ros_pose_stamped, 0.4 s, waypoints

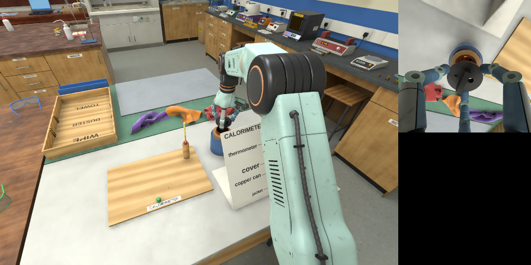R 581 -173 177, 0 0 -100, 15 99 0, 64, tips 0 -40 146, 35 20 146, -35 20 146. Base. Camera 45 177 679, 68 -29 -67, -40 -92 0
pose: {position: {x: 0.5813, y: -0.1727, z: 0.1772}, orientation: {x: 0.075, y: 0.997, z: -0.002, w: 0.001}}
gripper: {position: 0.0641}
thumb: {thumb_x: 0.0000, thumb_y: -0.0395, thumb_z: 0.1460}
index: {index_x: 0.0350, index_y: 0.0205, index_z: 0.1463}
middle: {middle_x: -0.0346, middle_y: 0.0201, middle_z: 0.1463}
base: {forward: 0.0000, left: 0.0000, turn_left: 0.000}

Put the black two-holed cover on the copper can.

pose: {position: {x: 0.5817, y: -0.1718, z: 0.1664}, orientation: {x: 0.075, y: 0.997, z: -0.002, w: 0.001}}
gripper: {position: 0.0493}
thumb: {thumb_x: 0.0000, thumb_y: -0.0289, thumb_z: 0.1435}
index: {index_x: 0.0210, index_y: 0.0122, index_z: 0.1427}
middle: {middle_x: -0.0203, middle_y: 0.0122, middle_z: 0.1427}
base: {forward: -0.0002, left: 0.0001, turn_left: 0.000}
